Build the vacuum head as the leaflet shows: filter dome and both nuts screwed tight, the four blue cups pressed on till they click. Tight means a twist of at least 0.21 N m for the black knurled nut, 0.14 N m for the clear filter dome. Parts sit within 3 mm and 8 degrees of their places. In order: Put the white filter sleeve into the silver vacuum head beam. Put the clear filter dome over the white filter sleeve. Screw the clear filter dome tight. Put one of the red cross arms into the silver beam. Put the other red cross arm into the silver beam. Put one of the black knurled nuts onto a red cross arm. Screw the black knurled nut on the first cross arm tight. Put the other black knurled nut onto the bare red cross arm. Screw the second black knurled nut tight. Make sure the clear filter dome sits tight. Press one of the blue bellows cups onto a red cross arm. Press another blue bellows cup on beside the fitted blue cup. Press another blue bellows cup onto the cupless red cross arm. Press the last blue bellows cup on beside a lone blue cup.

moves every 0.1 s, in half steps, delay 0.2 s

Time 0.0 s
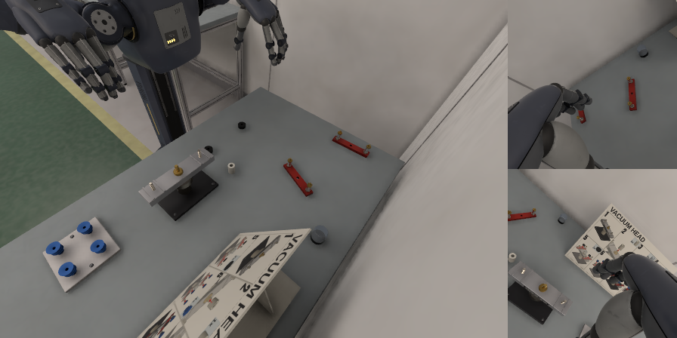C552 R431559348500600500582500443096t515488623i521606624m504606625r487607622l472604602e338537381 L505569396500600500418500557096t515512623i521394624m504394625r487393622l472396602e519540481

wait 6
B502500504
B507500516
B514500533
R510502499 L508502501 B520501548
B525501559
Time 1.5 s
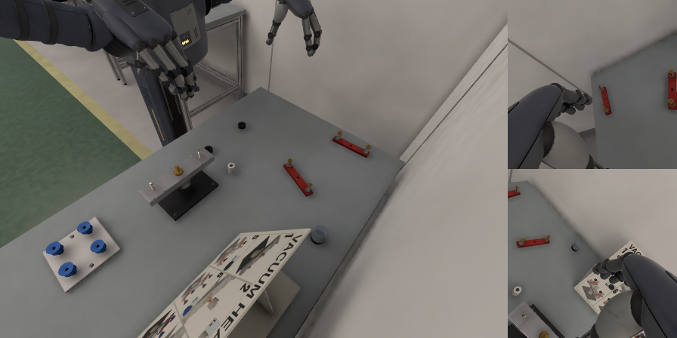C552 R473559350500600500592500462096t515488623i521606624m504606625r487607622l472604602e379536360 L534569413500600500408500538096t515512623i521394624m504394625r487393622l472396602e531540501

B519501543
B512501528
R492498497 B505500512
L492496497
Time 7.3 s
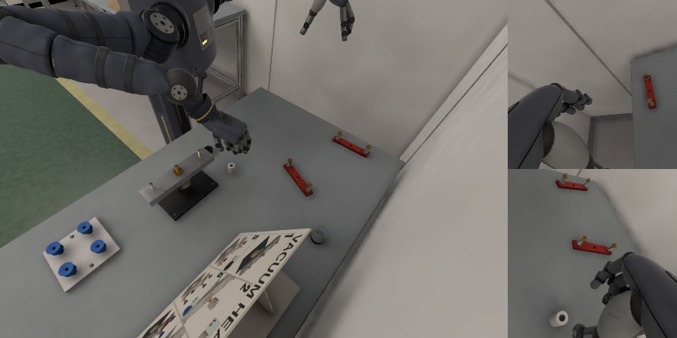C552 R490623362500600500600500491033t515514624i515580625m507543574r490540566l478539560e391545355 L553568429500600500403500523096t515512623i521394624m504394625r487393622l472396602e535540513

R498514502
R500504500
hold
hold
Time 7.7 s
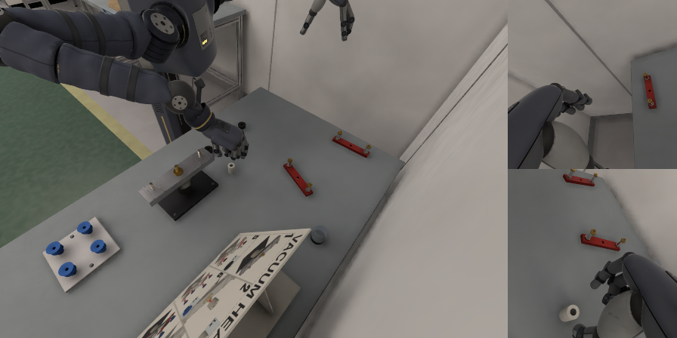C552 R489627362500600500600500492033t515514624i515580625m507543574r490540566l478539560e392546355 L553568429500600500403500523096t515512623i521394624m504394625r487393622l472396602e535540513

R500500500t500504500i500496500
R498504500500504500500t500505500i500495500
R498508500500510500500t500503500i500497500
R498508500500510500500t500514498i501486498m500500498r500501498l501500498
R498508498500510500500t500503500i500496500m500501500r500501500l500500499
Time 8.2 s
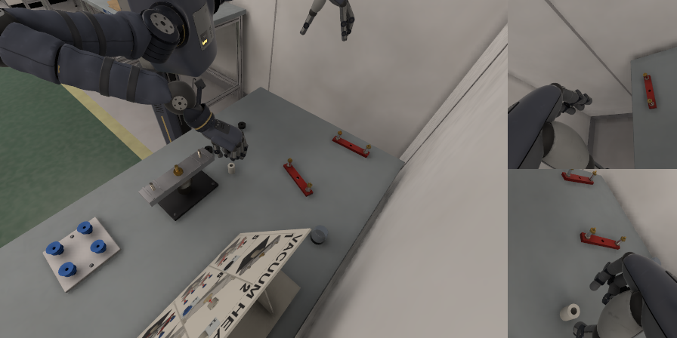C552 R488627362500600500599500490028t515517624i515577625m507543574r490540566l478539560e392546355 L553568429500600500403500523096t515512623i521394624m504394625r487393622l472396602e535540513

R498508498500510500500t501512498i501488498m500500498r500500499l500500498
R498508500500510500500t500494501i499506501m500500502r500500502l500500501
R498510500498510500500
R500510500498510500500r500500501
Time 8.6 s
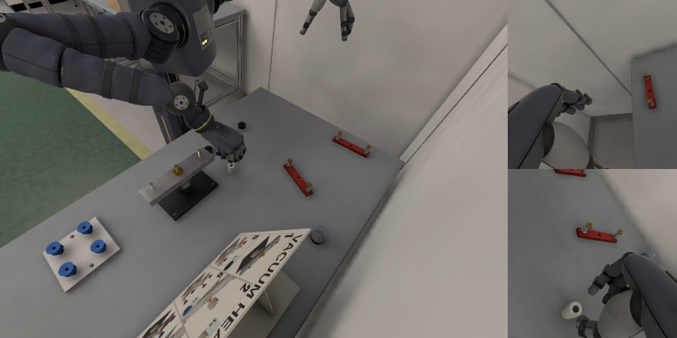C552 R488630362500600500598500481014t516526623i516567624m507543573r490540565l478539558e392548354 L553568429500600500403500523096t515512623i521394624m504394625r487393622l472396602e535540513

R500510500500510500500
R500510500500510500500i500501500
R500510502500510500500
R500510502500510500500
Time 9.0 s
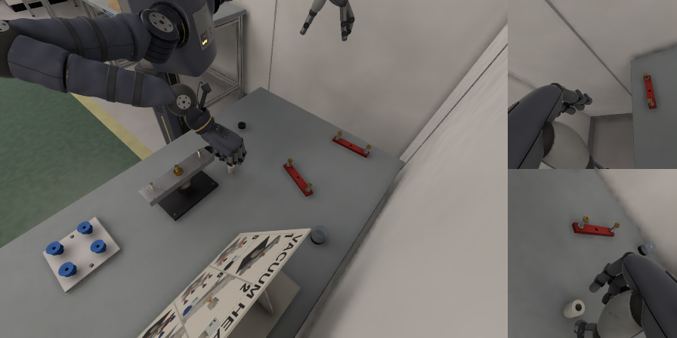C552 R488632362500600500596500474025t515519624i515575625m507543575r490540566l479539560e392551353 L553568429500600500403500523096t515512623i521394624m504394625r487393622l472396602e535540513

R500510500500508500500
R498510500500504500500
R498510502
R500510502
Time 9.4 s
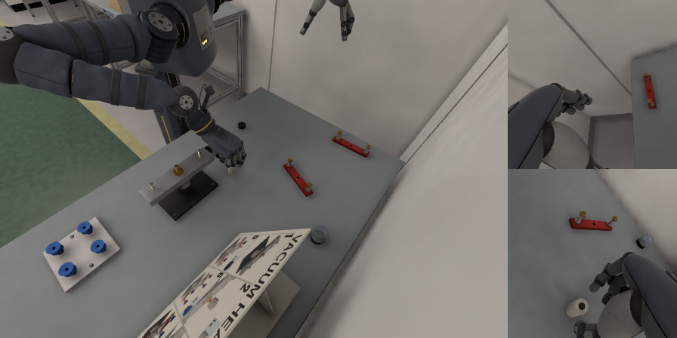C552 R488634362500600500595500468026t515518624i515575625m507543575r490540566l479539560e393553352 L553568429500600500403500523096t515512623i521394624m504394625r487393622l472396602e535540513

R500510502
R498510502
R498510502
R500510500
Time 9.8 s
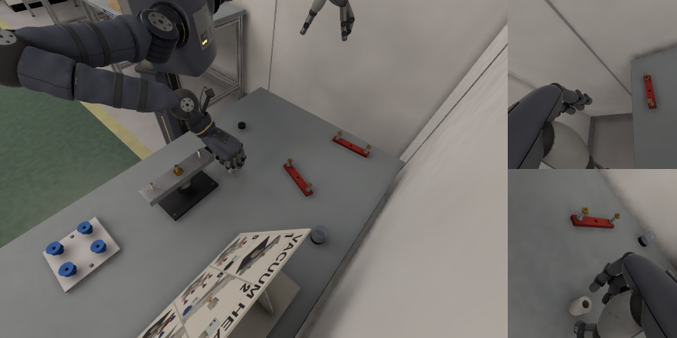C552 R487637362500600500595500468026t515518624i515575625m507543575r490540566l479539560e393554351 L553568429500600500403500523096t515512623i521394624m504394625r487393622l472396602e535540513

R500510500
R500510500
R500506500
R500502500
